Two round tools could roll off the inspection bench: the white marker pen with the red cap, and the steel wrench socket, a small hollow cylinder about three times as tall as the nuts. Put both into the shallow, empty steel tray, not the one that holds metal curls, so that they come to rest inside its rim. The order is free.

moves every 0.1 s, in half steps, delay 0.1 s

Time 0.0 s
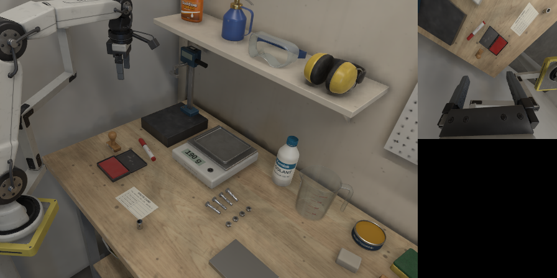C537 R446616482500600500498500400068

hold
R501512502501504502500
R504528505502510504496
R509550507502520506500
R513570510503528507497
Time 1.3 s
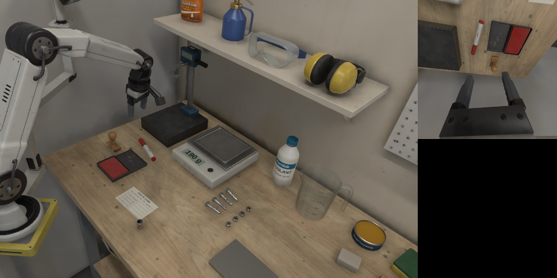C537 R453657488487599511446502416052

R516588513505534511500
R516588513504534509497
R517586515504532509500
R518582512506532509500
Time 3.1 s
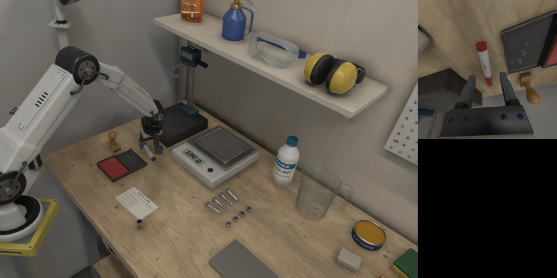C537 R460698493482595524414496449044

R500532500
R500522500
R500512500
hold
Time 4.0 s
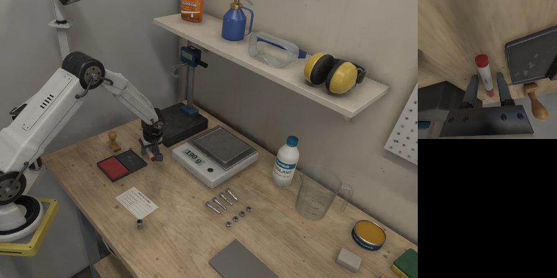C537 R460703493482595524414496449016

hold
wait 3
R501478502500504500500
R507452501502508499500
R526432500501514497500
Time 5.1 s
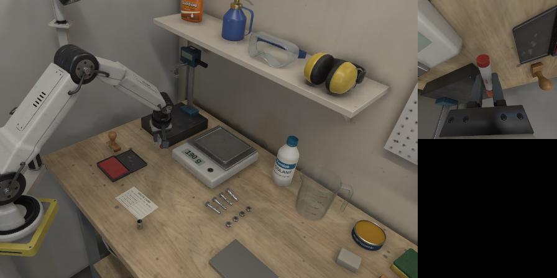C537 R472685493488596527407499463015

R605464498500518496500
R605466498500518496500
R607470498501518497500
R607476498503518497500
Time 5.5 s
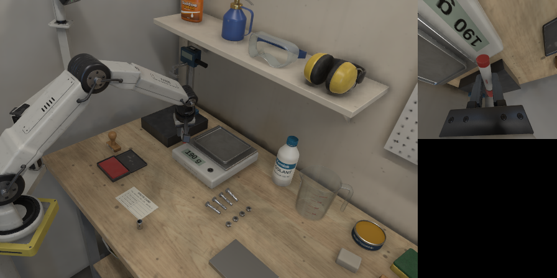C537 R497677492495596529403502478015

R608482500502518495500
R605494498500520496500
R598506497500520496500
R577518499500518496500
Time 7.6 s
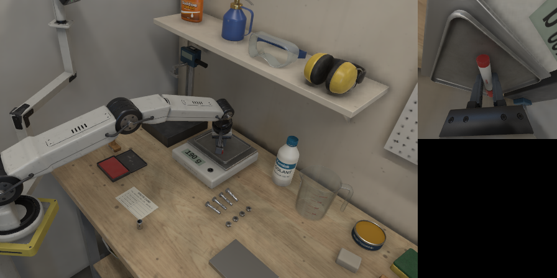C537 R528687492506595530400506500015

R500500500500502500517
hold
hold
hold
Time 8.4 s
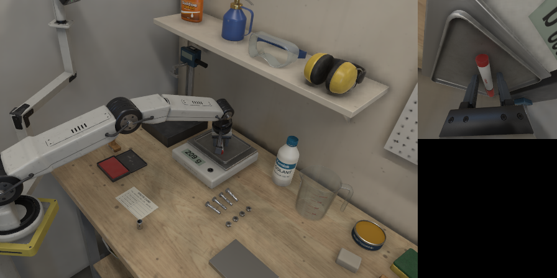C537 R528687492506595530400506501032

R472456473493494499500
R456460455489490500504
R446466440487488499500
R439474430487488499500
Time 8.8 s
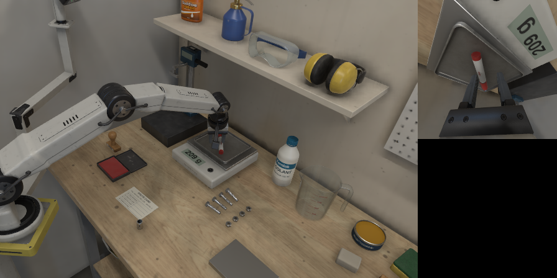C537 R521678485505597525400507495036

R439488423487488499500
R438500417487488499500
R438510415487488499500
R439516414487488501504
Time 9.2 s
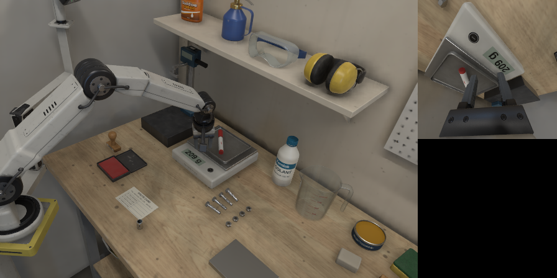C537 R507676468505599516401507485036

R441520414487488501500
R443522413487488499504
R441522414487488499500
R441520414487490499500
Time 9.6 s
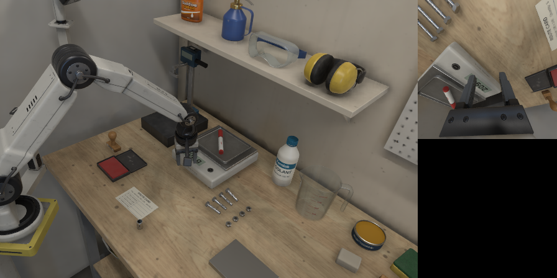C537 R496680452504600509403506477042

R444520415487490499500
R444520415487488499504
R444520415487488499500
R442520416487488499500
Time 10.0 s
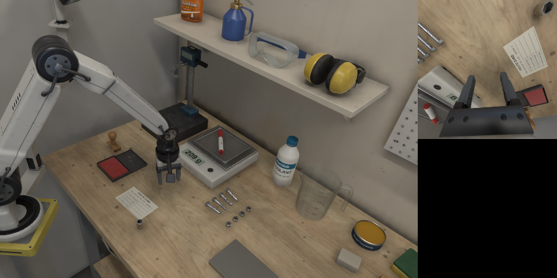C537 R482685432505600499406504468046

R443520417487488499500
R445518419487490499503
R455516432489492500500
R467512451492494501500
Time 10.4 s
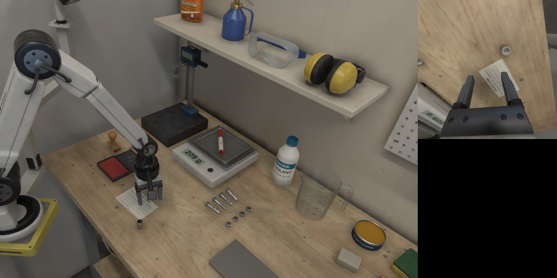C537 R470689415506599490408502460049

R478506468494496500500
R487504479496496500500
R494502490
R496502495
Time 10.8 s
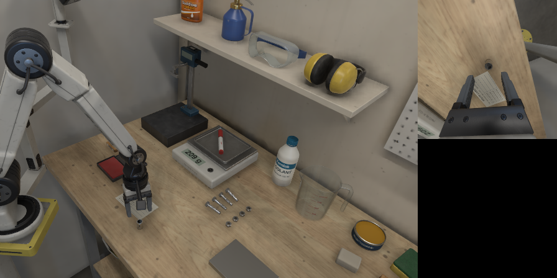C537 R466690408507599486410500457049

hold
R500500500
hold
R502514499
R501538497
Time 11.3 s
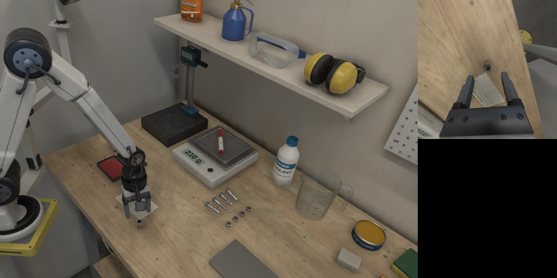C537 R466690408507599486410500457049

R502552495
R501550493
R502540495
R503528497
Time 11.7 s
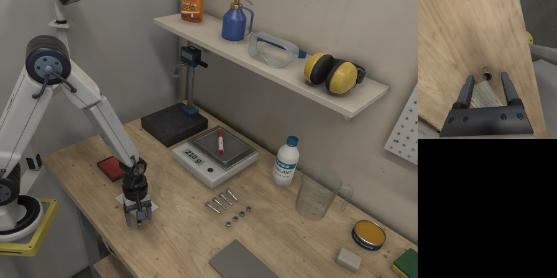C537 R466700407506599486410500457049

R501516497
hold
hold
R500500500500500500460
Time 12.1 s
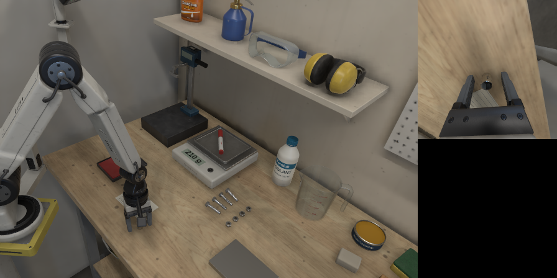C537 R466703406506599486410500457049

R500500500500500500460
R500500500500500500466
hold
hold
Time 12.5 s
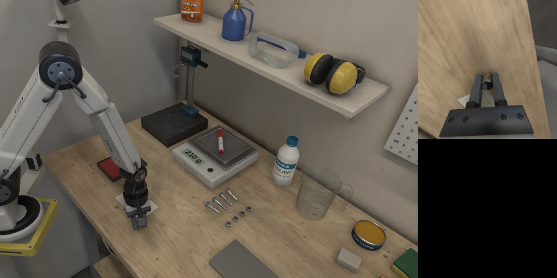C537 R466703406507599486410500457018

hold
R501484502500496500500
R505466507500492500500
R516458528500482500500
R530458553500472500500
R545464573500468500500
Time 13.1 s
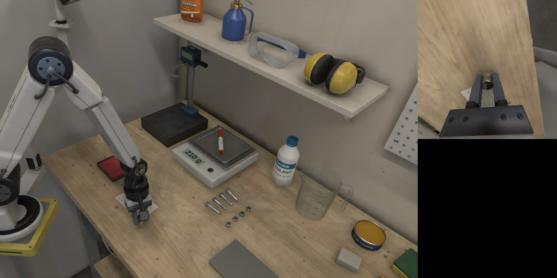C537 R469697410508599487415500448018

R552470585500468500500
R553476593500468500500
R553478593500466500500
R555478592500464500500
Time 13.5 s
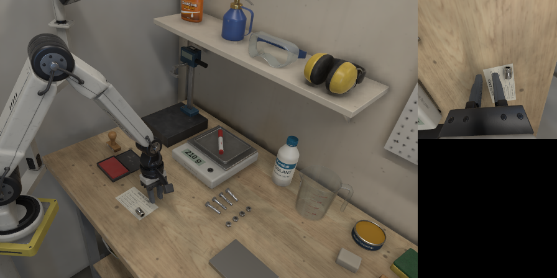C537 R479690429511599489429500429018

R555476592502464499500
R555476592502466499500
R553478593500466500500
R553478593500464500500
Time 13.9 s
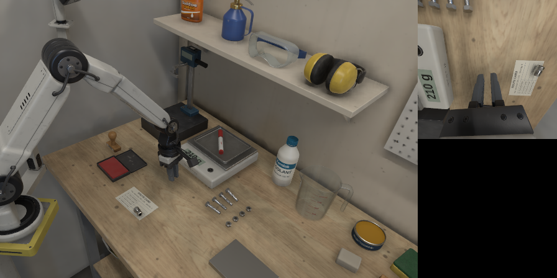C537 R491685448513599492450500413000

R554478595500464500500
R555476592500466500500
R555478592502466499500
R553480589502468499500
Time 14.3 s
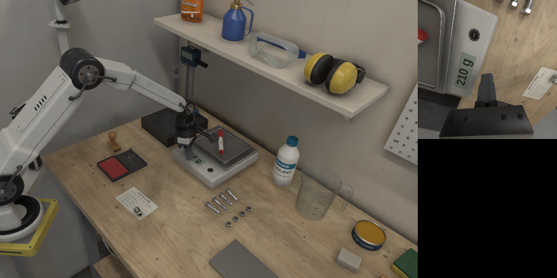C537 R503680468515599496474500404000

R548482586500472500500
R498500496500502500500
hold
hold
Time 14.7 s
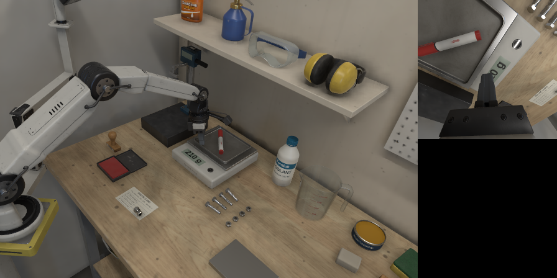C537 R507679475514599497483499401000

hold
hold
R484504483500506500514
R468508463500514500512
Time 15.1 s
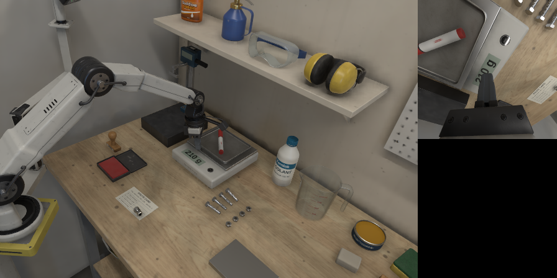C537 R506679473515599497480500402006

R453512442499522498500
R440514425499528498507
R432516417499532498500
R429518416499534498510
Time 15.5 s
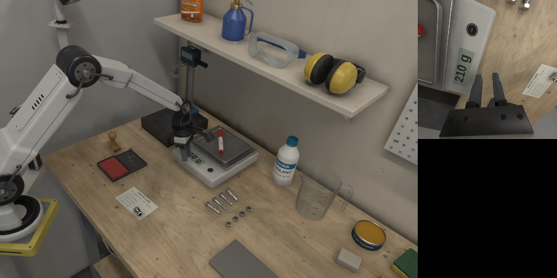C537 R494682459515599494462500408020

R429518416499532498500
R429518416497532499509
R429518415498534501500
R429518415500534500507
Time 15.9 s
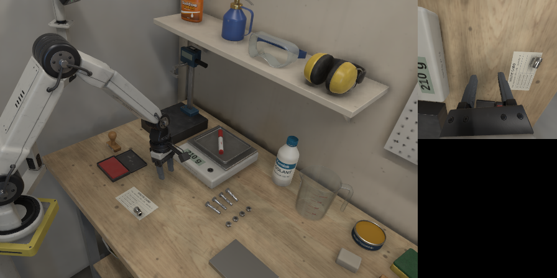C537 R478686441514598489441500420037

R430516418499532498500
R434516423497530499504
R447512437498524501500
R462510453500518500500
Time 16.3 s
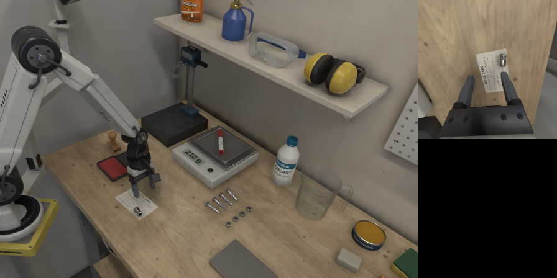C537 R465689425512598486425500434048

R475506471499512498500
R484504483
R493502492500502500500
R498500496501502502505
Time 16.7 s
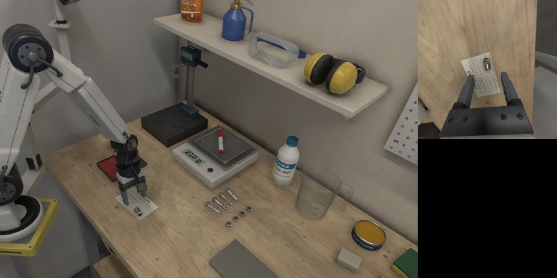C537 R461690421512598485421501438048

hold
R501500502498500501497
hold
hold
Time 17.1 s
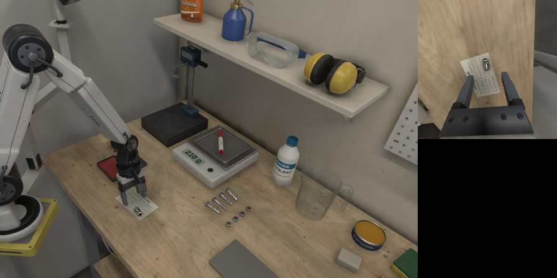C537 R461690421511598485421500439050

hold
R504524498500504500500
R507548497500508500500
R509554496
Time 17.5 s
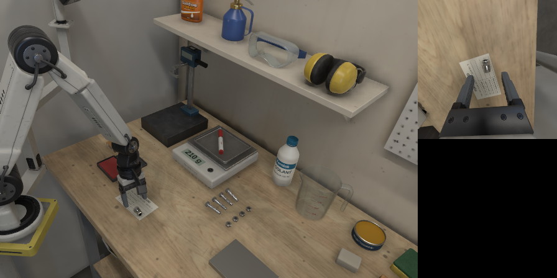C537 R462695421511598484419499441050

R507544495502504499500
R505534496
R503524497500500500500
R502512499
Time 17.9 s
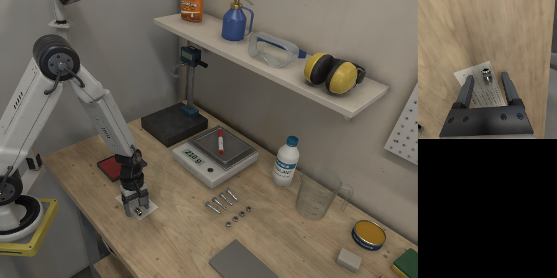C537 R463703420511598485418500442050

hold
hold
R499500498500500500460
R499500498500500500460
R500500500500500500460
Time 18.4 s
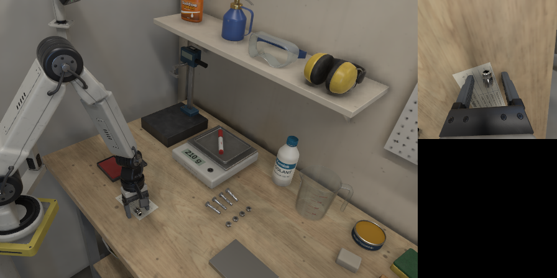C537 R463704420511598485418500442035

R500500500500500500476
hold
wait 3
R501482502500496500500
R506464509500492500500
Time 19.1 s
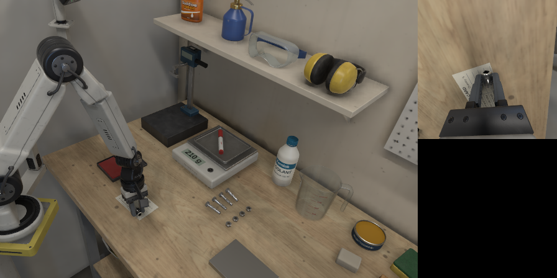C537 R463703420511598485419500442018

R524454531500482500500
R542456556500476500500
R554462575500474500500
R560470584500474500500
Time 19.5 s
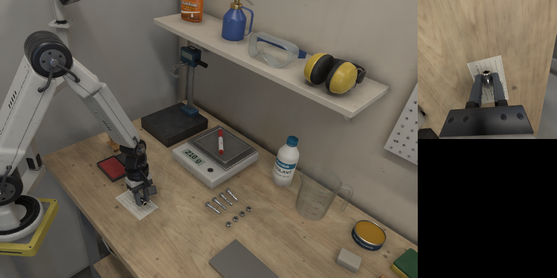C537 R469694428513598486427500431018

R563474587500472500500
R563474587500472500500
R563474587502472499500
R563474587502472499500
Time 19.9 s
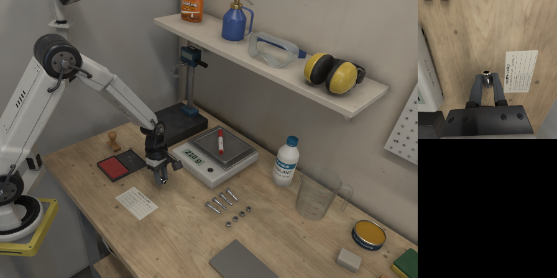C537 R482688446515598489443500418018

R563476587500472500500
R561476587500472500500
R561474587499472498500
R563474587501472497500
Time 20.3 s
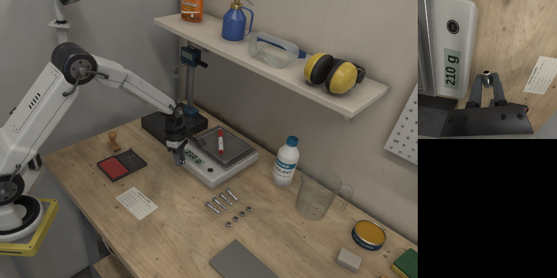C537 R496683464517598492461500408018

R560476584502474499500
R558478580500476500500
R553486571500478500500
R544494562502480499500
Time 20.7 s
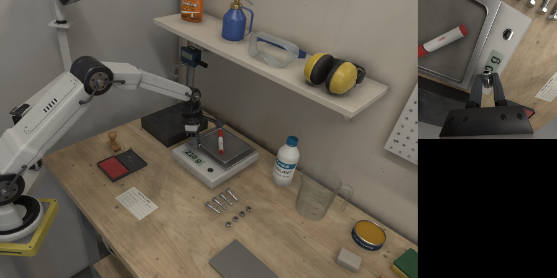C537 R509678482518598495479499402018

R540498557502482499500
R534502547500484500500
R525510535500484500500
R515512522502488499500
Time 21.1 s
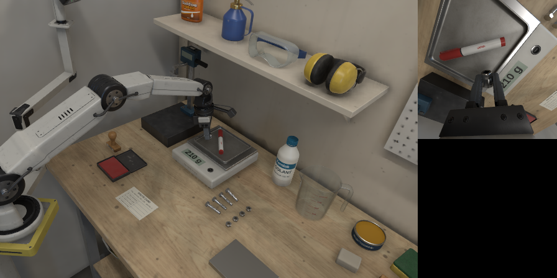C537 R517678492518598498492500400018

R509510511501492497500
R504504505
hold
hold
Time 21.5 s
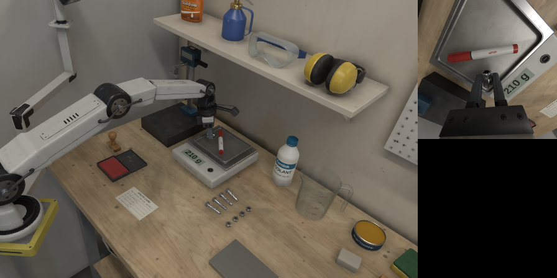C537 R518680495519598500497500400018

R501514502
R501528502
R501532502
R500526500
